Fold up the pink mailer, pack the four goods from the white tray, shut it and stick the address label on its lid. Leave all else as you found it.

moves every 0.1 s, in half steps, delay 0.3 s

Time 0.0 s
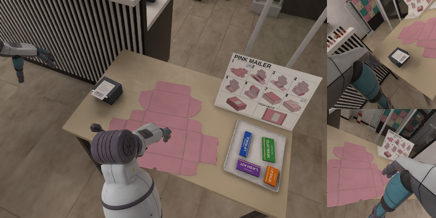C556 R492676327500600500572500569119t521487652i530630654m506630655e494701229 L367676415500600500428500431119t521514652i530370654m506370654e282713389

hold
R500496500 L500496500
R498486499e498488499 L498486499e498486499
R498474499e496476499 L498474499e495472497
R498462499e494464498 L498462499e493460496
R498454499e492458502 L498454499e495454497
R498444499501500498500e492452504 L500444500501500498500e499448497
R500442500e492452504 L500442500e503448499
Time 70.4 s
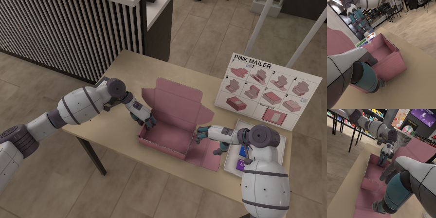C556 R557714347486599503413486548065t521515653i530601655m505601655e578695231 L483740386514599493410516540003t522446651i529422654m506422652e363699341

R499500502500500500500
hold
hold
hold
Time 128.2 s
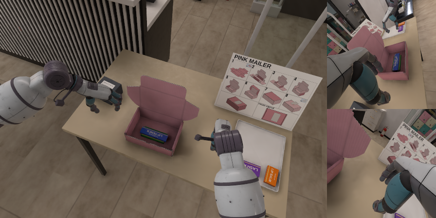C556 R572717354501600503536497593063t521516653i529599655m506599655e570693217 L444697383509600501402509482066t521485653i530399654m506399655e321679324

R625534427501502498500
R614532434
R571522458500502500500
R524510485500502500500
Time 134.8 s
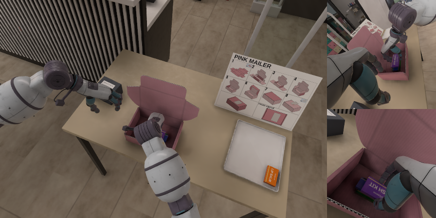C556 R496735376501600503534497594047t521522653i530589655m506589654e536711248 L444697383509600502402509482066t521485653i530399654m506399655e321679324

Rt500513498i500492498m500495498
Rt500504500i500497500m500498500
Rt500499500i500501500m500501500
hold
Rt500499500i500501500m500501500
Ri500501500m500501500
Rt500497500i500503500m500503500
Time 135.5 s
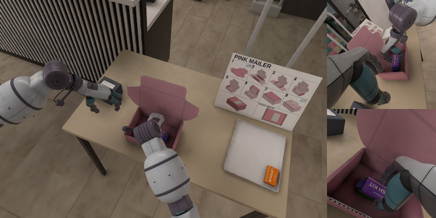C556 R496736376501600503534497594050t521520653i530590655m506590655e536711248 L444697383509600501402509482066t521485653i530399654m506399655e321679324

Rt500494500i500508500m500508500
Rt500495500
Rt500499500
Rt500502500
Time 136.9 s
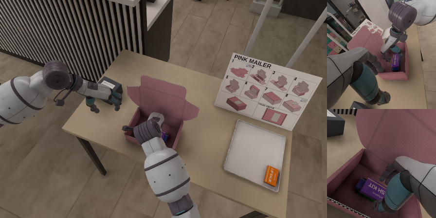C556 R496732375501600503534497594061t521517653i530598655m506599655e536710249 L444697383509600501402509482066t521485653i530399654m506399655e321679324

R498452499e508480520
R500482500
hold
hold
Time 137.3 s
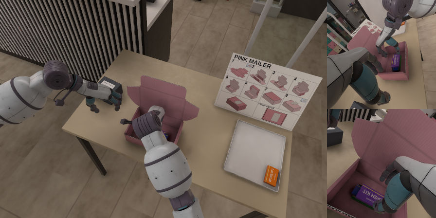C556 R496719375500600503534497594061t521517653i530598655m506599655e537707253 L444697383509600501402509482066t521485653i530399654m506399655e321679324

hold
hold
R555498486500502500500t500499500i500502500m500502500
R609498474t500495500i500505500m500505500
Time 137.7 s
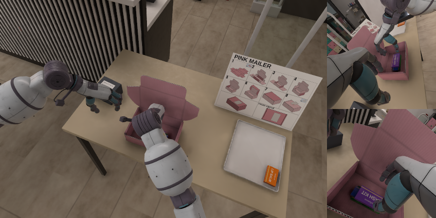C556 R496717375501600503534497594061t521517653i530598655m506599655e538706254 L444697383509600501402509482066t521485653i530399654m506399655e321679324

R645496467500504500500t500492500i500508500m500508500
R643496465500504500500t500490500i500510500m500510500e570480434
R642496467500504500500t500489500i500511500m500511500e568474434
R640496466500504500500i500508500m500508500e563474434
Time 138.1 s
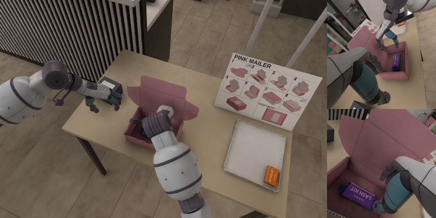C556 R513717371501600503535497594070t521513653i530603655m506603655e546704246 L444697383509600501402509482066t521485653i530399654m506399655e321679324

R639496465500504500500m500505500e557476437
R640498463500504500500m500503500e554476437
R641500462500504500500m500501500e549474437
R639502458500504500500e545472436
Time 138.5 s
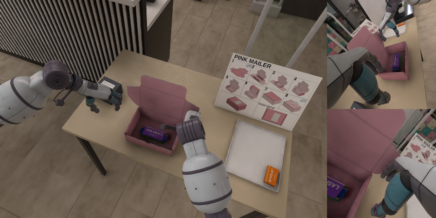C556 R538716366501600503537497593091t521503653i530614655m506614655e556700236 L444697383509600501402509482066t521485653i530399654m506399655e321679324

R634508450500504500500e541474431
R630514445500504500500e538476429
R628516438501504498500
R627518436501504498500
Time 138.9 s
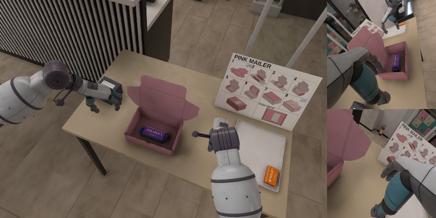C556 R566716358501600503539497592093t521501653i530614655m506615655e567695224 L444697383509600501402509482066t521485653i530399654m506399655e321679324

R625524434500504500500
R625524434500504500500
R625522434500504500500
R624522436500504500500
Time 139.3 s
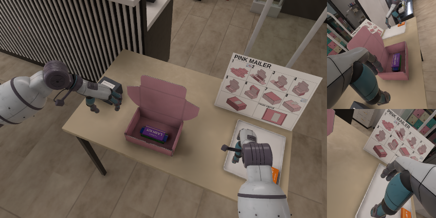C556 R596720344501600503542497591093t521501653i530614655m506615655e575689206 L444697383509600501402509482066t521485653i530399654m506399655e321679324

R626522437500504500500
R619522440
R577514460501502498500
R530504484501502498500
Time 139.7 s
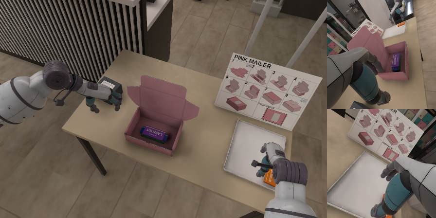C556 R618724332501600503544497590093t521501653i530614655m506615655e578686198 L444697383509600501402509482066t521485653i530399654m506399655e321679324

hold
hold
hold
hold
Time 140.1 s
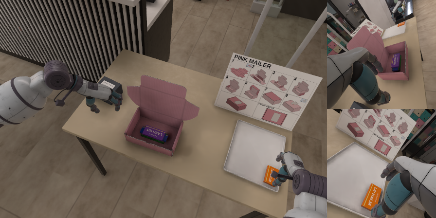C556 R631727325501600503545497589093t521501653i530614655m506615655e580683194 L444697382509600501402509482066t521485653i530399654m506399655e321679324

R499524502
R498546503e493510503
R498560503
R501550503
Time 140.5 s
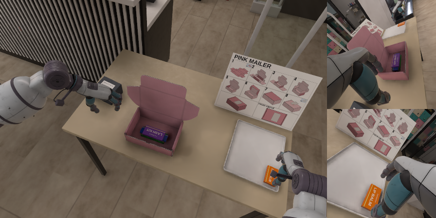C556 R631726326501600503545497589093t521501653i530614655m506615655e580683194 L444697383509600501402509482066t521485653i530399654m506399655e321679324

R498540499
R500526500
R502510501
Rt501500500
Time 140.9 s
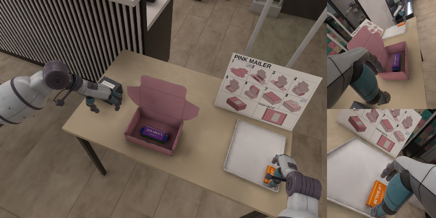C556 R631738326501600503545497589093t521501653i530614655m506615655e578686195 L444697383509600501402509481066t521485653i530399654m506399655e321679324

R501506506
R505506511
R506506513
R506506513
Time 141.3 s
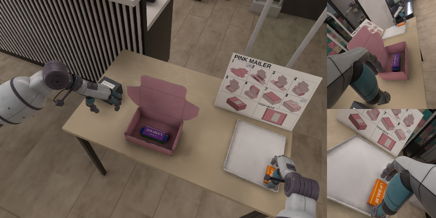C556 R631739326501600503545497589094t521501653i530614655m506615655e578686195 L444697382509600501402509482066t521485653i530399654m506399655e321679324

R503508507
R500506500
R498510496
R499512497
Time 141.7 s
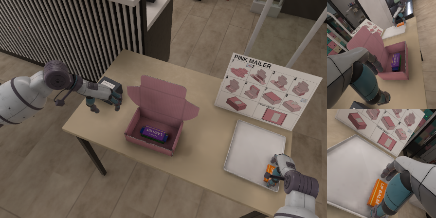C556 R632740329501600503545497589094t522501653i530614655m506615655e577687198 L444697383509600501402509482066t521485653i530399654m506399655e321679324

R500510500
hold
hold
hold
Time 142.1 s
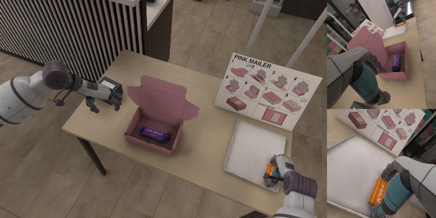C556 R632741328501600503545497589094t522501653i530614655m506615655e577688198 L444697382509600502402509482066t521485653i530399654m506399655e321679324

Rt500501501
Rt500505501i500498500m500497500
R501504498t500506500i500494500m500493500
Rt500508500i500491500m500490500
R500504500t500510500i500496500m500495500
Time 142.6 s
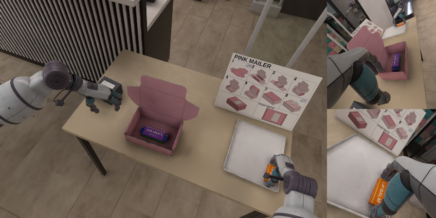C556 R632741328501600502545498589094t522501653i530614655m506615655e577688198 L444697383509600501402509482066t521485653i530399654m506399655e321679324

Rt500505500i500496500m500496500
Ri500499500m500499500
Rt501510501i500494500m500497500
Rt501517500i500491500m500495499
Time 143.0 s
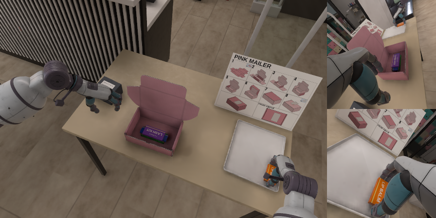C556 R632741328501600502545497589083t521504653i530607655m506607655e577688198 L444697383509600501402509482066t521485653i530399654m506399655e321679324

Rt501518500i500491500
Rt501519500i500490500m500494499
R502492501i500489499m500493499
R502472501
R492442504501496498500
R475414512500490500500
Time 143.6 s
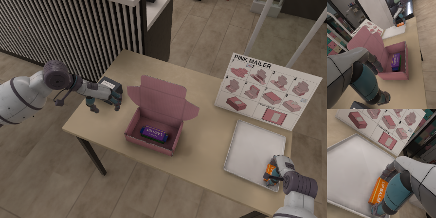C556 R632741328501600502545497589080t521506653i530606655m506606654e577688198 L444697382509600501402509482066t521485653i530399654m506399655e321679324

R442414526500480500500
R405440545500466500500
R379470556499456502500
R372480562499452502500
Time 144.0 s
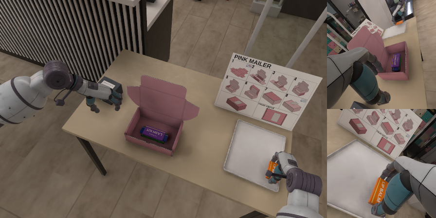C556 R630731329502600503542497591080t522506653i530606654m506606654e579685197 L444697383509600501402509482066t521485653i530399654m506399655e321679324

R372480562501452503500
R372480562501452503500
R371480561499452502500
R371478561499452502500
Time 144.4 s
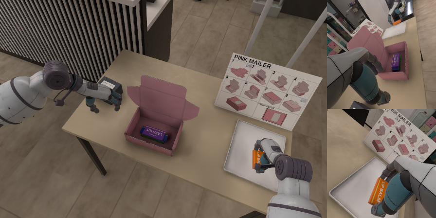C556 R605722341501600503512497599080t522506653i530606654m506606654e578685205 L444697383509600501402509482066t521485653i530399654m506399655e321679324

R369482560499452502500
R367486556501452503500e478506572
R364492549501452503500
R364492542499450502500
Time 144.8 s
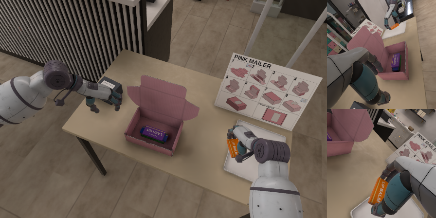C556 R582718351500600503483497599080t522506653i530606654m506606654e575686215 L444697382509600501402509482066t521485653i530399654m506399655e321679324

R362494541500450500500
R362498538500452500500
R359504536499452502500
R360502534499452502500
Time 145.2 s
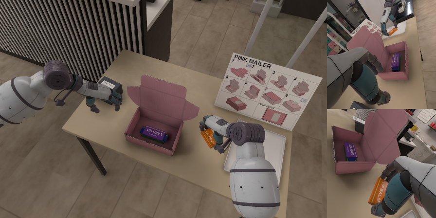C556 R552715362499600502447497585080t522506653i530606654m506606654e568688233 L444697383509600501402509482066t521485653i530399654m506399655e322679324

R361500535501452503500
R362502533499452502500
R374512531499456502500
R389528527500462500500
